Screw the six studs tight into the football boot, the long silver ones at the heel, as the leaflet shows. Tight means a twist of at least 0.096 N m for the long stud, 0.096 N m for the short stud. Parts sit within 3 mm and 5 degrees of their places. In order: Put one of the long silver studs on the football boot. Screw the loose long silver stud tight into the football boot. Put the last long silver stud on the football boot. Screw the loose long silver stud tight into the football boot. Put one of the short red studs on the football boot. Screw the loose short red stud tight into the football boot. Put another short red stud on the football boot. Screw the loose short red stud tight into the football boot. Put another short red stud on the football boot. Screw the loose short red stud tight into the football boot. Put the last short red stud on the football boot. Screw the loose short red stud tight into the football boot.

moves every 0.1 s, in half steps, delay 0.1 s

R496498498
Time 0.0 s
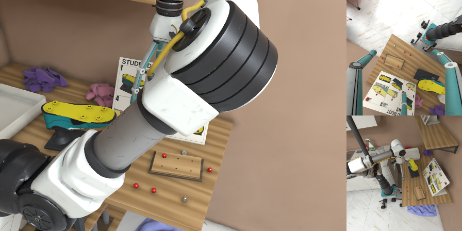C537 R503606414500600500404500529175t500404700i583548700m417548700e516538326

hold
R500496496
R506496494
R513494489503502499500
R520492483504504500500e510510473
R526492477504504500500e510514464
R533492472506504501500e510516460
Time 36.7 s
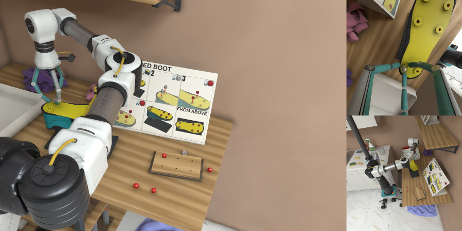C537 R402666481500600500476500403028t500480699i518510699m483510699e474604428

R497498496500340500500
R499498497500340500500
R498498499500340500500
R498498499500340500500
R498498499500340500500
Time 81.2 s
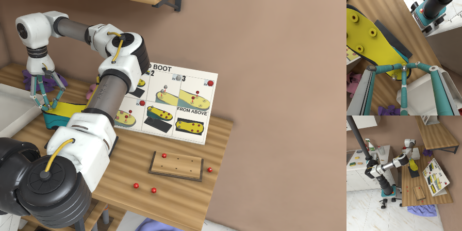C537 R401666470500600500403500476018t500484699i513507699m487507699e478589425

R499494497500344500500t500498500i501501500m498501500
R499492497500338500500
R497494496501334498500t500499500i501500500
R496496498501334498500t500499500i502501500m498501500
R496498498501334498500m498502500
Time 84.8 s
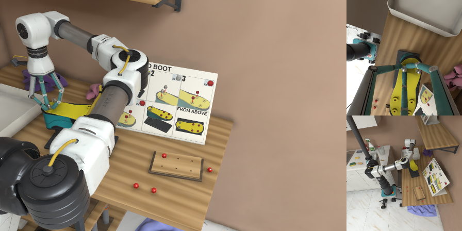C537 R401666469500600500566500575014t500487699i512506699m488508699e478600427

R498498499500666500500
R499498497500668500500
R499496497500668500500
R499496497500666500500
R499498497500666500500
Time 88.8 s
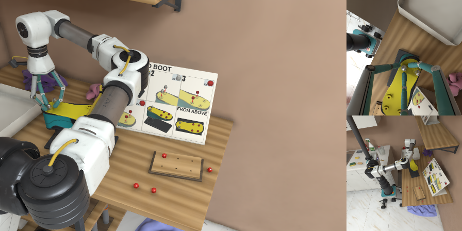C537 R401666470500600500510500599021t500483699i515509699m486509700e479602427

R496502498500416500500t500504500i496498500
Rt500504499i494496498m507496497
Rt500509497i488492495m514492494
Rt500510496i487491494m516492493
Rm515493494
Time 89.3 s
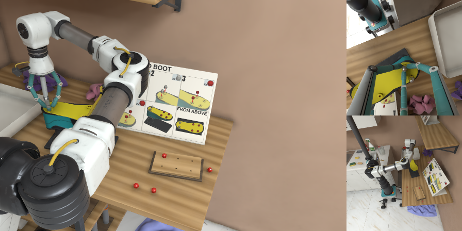C537 R401666469500600500464500593015t500486699i511508699m487506699e479603427

hold
R498498499500530500500t500514495i482488492m522490491
R498498499500576500500t500516494i480486491m524489490e501490498
R498498499500618500500i479486490m524488489
R496498498501644498500t500516494
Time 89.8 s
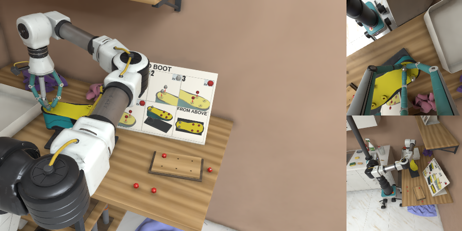C537 R401666470500600500493500600014t500487698i512506699m489507699e479602427

R496498498500654500500i477488490m522487490
R496498498500656500500t500518493i475487489m523485489
R498498499500658500500t500520492i472486487m526483487
R498498499500658500500t500523491i469483485m530482485
R498498499500658500500t500524490i468482484m532482484
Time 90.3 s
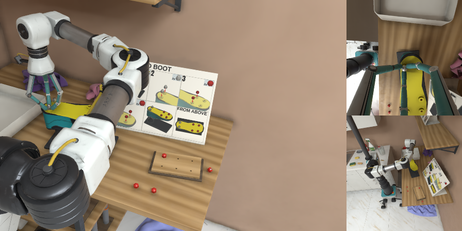C537 R401666470500600500583500556013t500487698i512507699m489506699e479600427

R498498499500658500500
R498498499500658500500
R498498499500658500500
R498498499500658500500i467483483m531482484
R498498499500658500500
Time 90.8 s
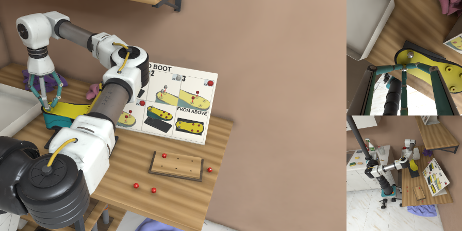C537 R401666470500600500589500455013t500487698i512507699m489506699e479598427

R498498499500660500500
R498498499500660500500
R498498499500658500500e496482498
R498500499500658500500
R498500499500658500500
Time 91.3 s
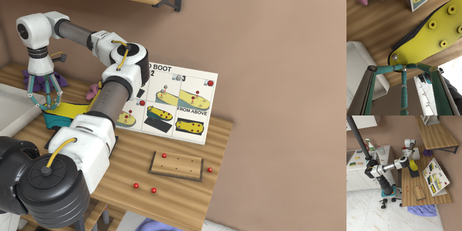C537 R401666470500600500503500400013t500488698i511507699m488506699e479595426

R498498499500658500500
R498498499500658500500
R496498498500658500500
R496498498500646500500
R496498498500626500500
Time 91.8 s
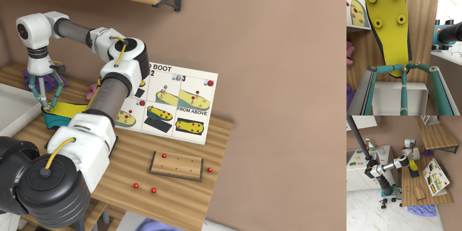C537 R401666470500600500420500440013t500488698i512507699m489506699e478593426

R495498497500600500500t500519492i472485486m527485487
R496498495500578500500t500515495i476490490m521486491
R496498495500554500500t500517494i472490488m520484490
R497498496500532500500t500520492i468491486m523480488
Rt500522491i465490484m525477485
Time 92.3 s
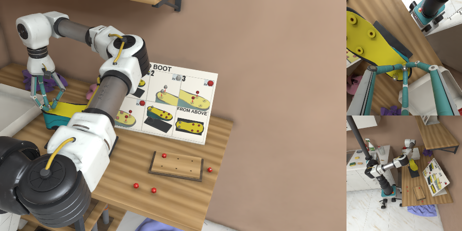C537 R401666470500600500400500497014t500487698i514503698m491509699e478590425

Rt500524490i463490483m526475484
Ri463491483
Ri462492483m526474484
hold
R495498497500506500500i462492483m525473484
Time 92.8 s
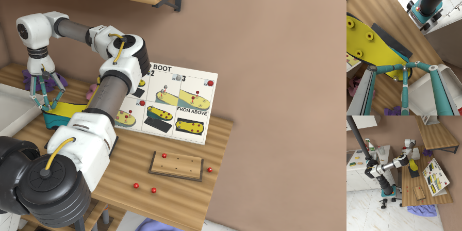C537 R401666470500600500400500500013t500488698i513504698m491509699e478590425

R496498498500514500500
R496498498500516500500i461493483m525472484
R496498498500512500500
R496498498500508500500i461494483m525471484
hold
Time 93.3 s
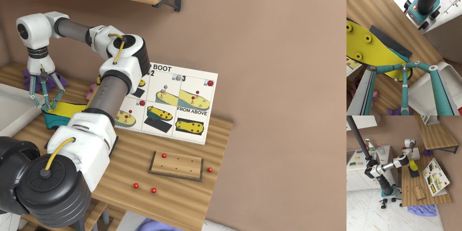C537 R401666470500600500400500507013t500488698i513504698m490508699e478590425

hold
Rt501523491i460495483m525470484
Rt501522491i463492483m526474484
Rt500511496i482496494m512487494
Rt500500499i501500500m501500500
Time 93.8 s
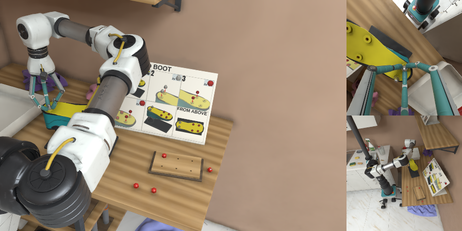C537 R401666470500600500400500507014t500487698i513504699m490508699e478590425

Rt500499500m499501500
R496498498t500499500i501502500m499501500
Rt500499500i501502500m498500500
Rt500498500i502502500m497501500
Rt500498500
hold
Ri501502500m497501500
Rt500498501i501503500m497500500
R498486499500494500500
R498468499500484500500t500497501i501502501m498500500
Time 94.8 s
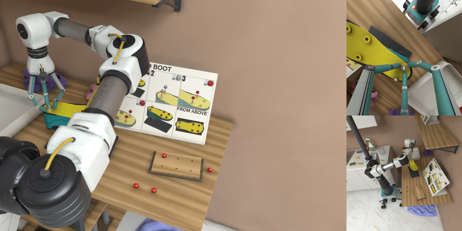C537 R401666470500600500400500508026t500482698i517509699m483511699e478590425

R513460498500474500500t500497501i502502501m497501500
R532468495500466500500t500497500
R559480491500460500500
R581486489500452500500
R599488484500446500500
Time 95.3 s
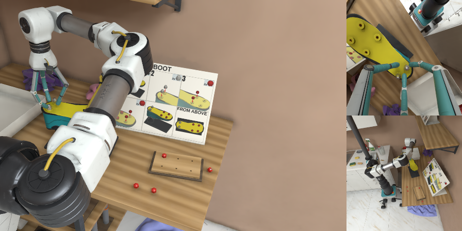C537 R406661469500600500401500488033t500477699i519511700m480512699e485588423

R613492483501438498500
R627494482501432498500
R636498482501424498500
R646498480498420499500
R656498479498416499500e614516429
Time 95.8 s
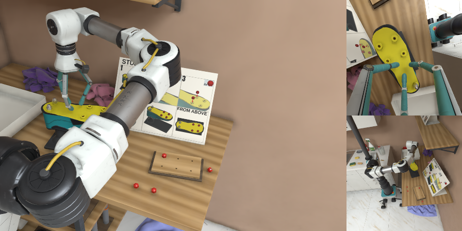C537 R427660467500600501413500451033t500477699i519511700m480512699e502590416

R663500478498412499500
R670506479499410497500
R670514479501408498500
R672524478501408498500
R671536477501406498500
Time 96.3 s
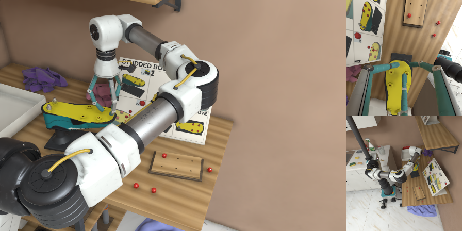C537 R463661463499600500460500408033t500477699i519511700m480512699e527596397

R666546477499408497500
R654560478499410497500e566542415
R641572477499414497500e556542421
R619586480501418498500e545544433
R597596484501422498500e534546445
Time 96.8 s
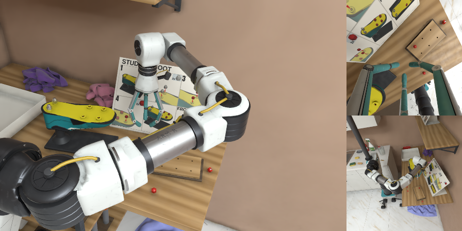C537 R492671459500600500514500401033t500477699i519511700m480512699e539602383

R575600487501428498500e522546462
R554602492501434498500e515544476
R535598494500442500500e508542484
R522590498500450500500
R510566498500464500500
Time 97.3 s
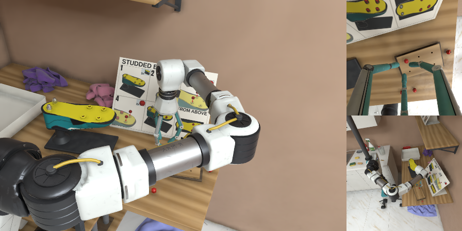C537 R508692457500600500561500421033t500477699i519511700m480512699e543612376

R501538498501478498500
R498516499
hold
hold
hold
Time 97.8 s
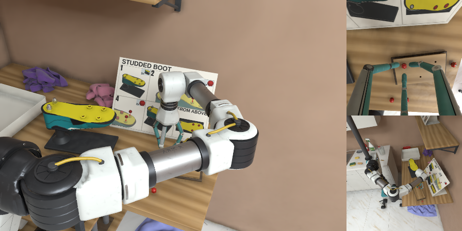C537 R509699457500600500571500429033t500477699i519511700m480512699e543614376

R497508496
R496516495t500501500i499499500m501499500
R497524494t500503499i494496498m505497498
R497526496t500501500i499500500m501499500
R498522499t500503500i496498499m504497499
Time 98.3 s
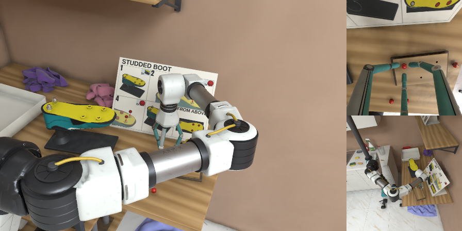C537 R509702456500600500571500429027t500479699i516509699m483510698e543615376

R498516499t500500501i499500501m500500501
R498510499t500506501i497498501m503499501
Rt500504501i497498501m503499501
R496500498t500505500i496497500m504498500
Ri499499500m501499500
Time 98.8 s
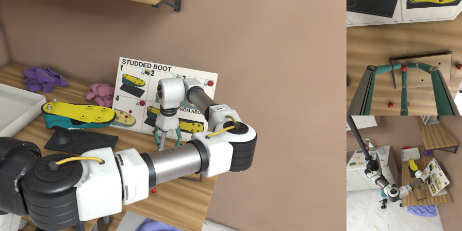C537 R509705457500600500571500429019t500484700i513508700m486508700e543616376

Rt500508498i492495497m508495497
Rt500513495i484491493m516491493
Rt500517493i478488490m521488490
Ri479488491m520488491
Rt500515495
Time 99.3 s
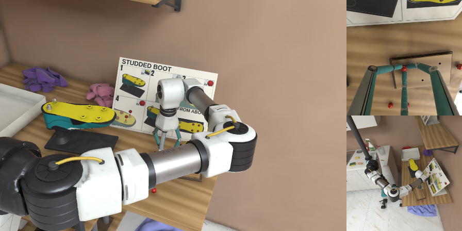C537 R509705456500600500571500429014t500487699i511507699m488508699e543616376

Rt500514495i480489491
R498494499
R498488499
R498482499
R498476499
R496472498
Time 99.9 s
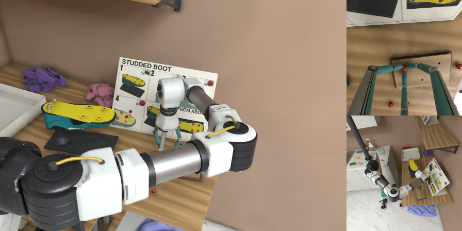C537 R509704457500600500571500429014t500488698i511507699m488508699e543616376

R496470498
R496476498
hold
Ri479489491
hold
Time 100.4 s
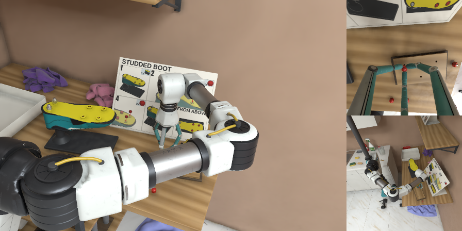C537 R509700456500600500571500429014t500488698i511507699m488508699e544615375

hold
R496472498500480500500
R492446498500460500500
R484418501500436500500
R473400504500420500500
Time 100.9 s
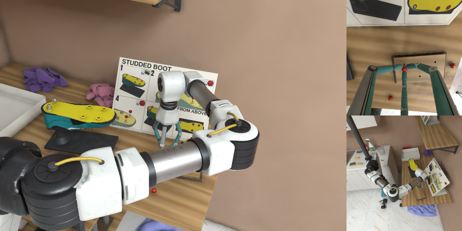C537 R509697456500600500576500435014t500488698i511507699m488508699e544614375

R453386511500402500500e488456523
R432382518500390500500e478450538
R405382526500380500500
R383390533500372500500
R364406539500366500500
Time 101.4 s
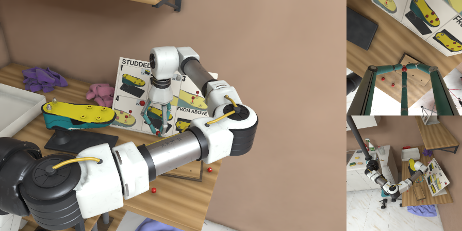C537 R497674460500600501600500502014t500488698i511507699m488508699e539603383

R350422545498364499500i479490491m521488491
R340440549498364499500
R336456549500364500500
R340470546500368500500e406484593
R348480544502374501500
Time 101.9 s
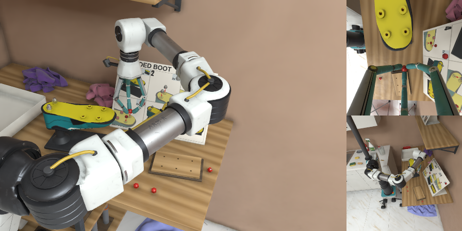C537 R471661468500600500566500575014t500488698i511507699m488508699e526599399

R361490540502384501500
R374500537502394501500
R389508530502410501500
R408512524500426500500
R438510515500450500500
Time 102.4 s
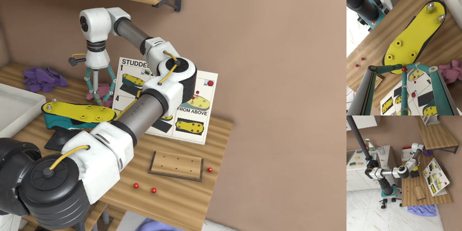C537 R442660476500600500489500599014t500488698i511507699m488508699e505598416

hold
R486502501502488501500
hold
hold
hold
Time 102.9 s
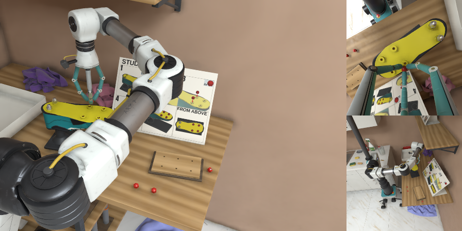C537 R437662478500600500472500596014t500488698i511507699m488508699e502599418

hold
R495500497500496500500
R492504494500492500500
R489508492500488500500
R489510492501488498500t500513496i478490491m521489491
R490510493
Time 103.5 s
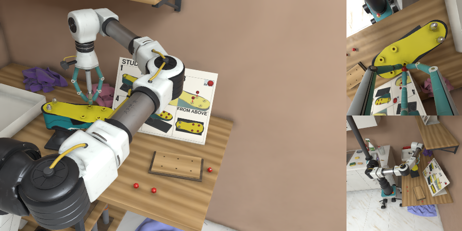C537 R436663477499600500468500595014t500488698i511507699m488508699e502599418

R492512494500494500500
R496510495
R496510498
R498508499
R496508500
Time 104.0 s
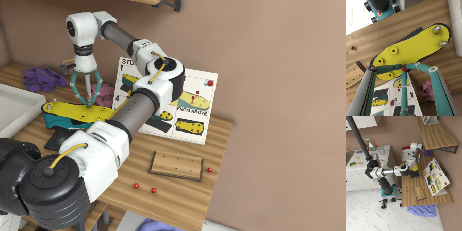C537 R435665477499600500465500594014t500488699i511507699m488508699e502601418

R496506500
hold
R498498499
hold
hold
hold
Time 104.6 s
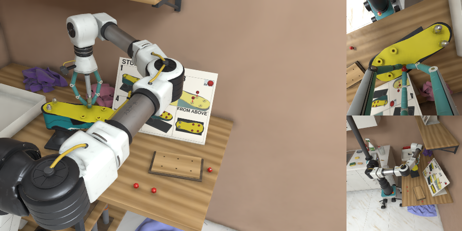C537 R435666477499600500465500594014t500488699i511507699m488508699e502601418

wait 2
R496498498501550498500
R496498498498600499500
R496498500498642499500i478491491m522489491
R497500501500658500500
R497500501500664500500
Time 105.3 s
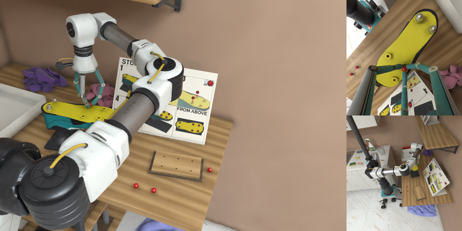C537 R435666477500600500514500599014t500488699i511507699m488508699e502601418

R497500501500666500500
R497500501500666500500e498490499
R497500501500666500500e498486499
R498500499501666498500
R498500499500666500500
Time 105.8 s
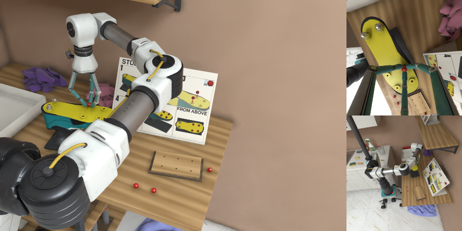C537 R435666477500600500598500520014t500488699i511507699m488509699e501598418

R498498499500666500500
R498498499500666500500
R496498498500666500500
R497498496500666500500
R496498495500666500500
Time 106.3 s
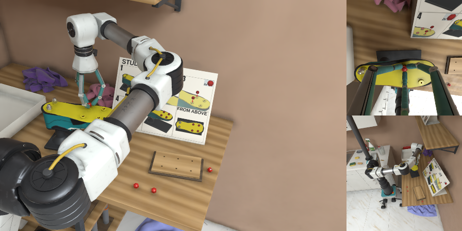C537 R435666478500600500561500421014t500488699i511507699m488509699e501596418

R496498495500666500500e499484497
R495498497500668500500i477492491m521487491e496482498
R495500497500668500500e496484498
R495498497500666500500e496484498
R494500499500666500500e496486498
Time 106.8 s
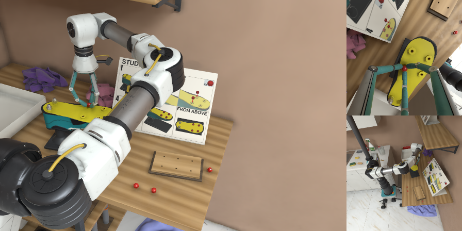C537 R436666477500600500454500411014t500487699i511507699m489508699e501592417

R494500499500666500500e496484498
R496500500500666500500
R496498500500666500500
R496498500500650500500t500510497i482495494m516491494
R496498500500568500500t500503499i494498498m505497498
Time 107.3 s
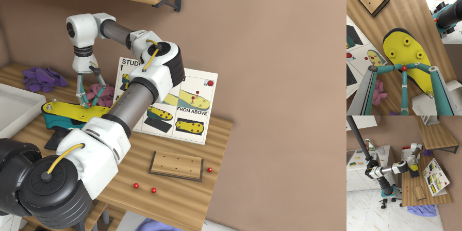C537 R435666477500600500400500501014t500487699i511507699m488508699e500589417

R496500500500470500500t500499500i501500500m500501500
R496500500500392500500t500499500i501501500m499501500
R496500500500354500500t500499500i501501500m499501500
R497498501500340500500t500499500i502501500m498501500
R498498499500336500500t500496500i504502500m496502500
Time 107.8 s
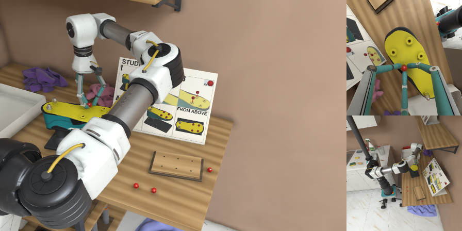C537 R435666477500600500413500451020t500484700i514508699m486509699e500591417

R498496499500334500500t500495500i504502500e507516499
R498498499500334500500t500497500m497501500
R496498498500334500500t500499500
R496498498500334500500
R498498499500334500500
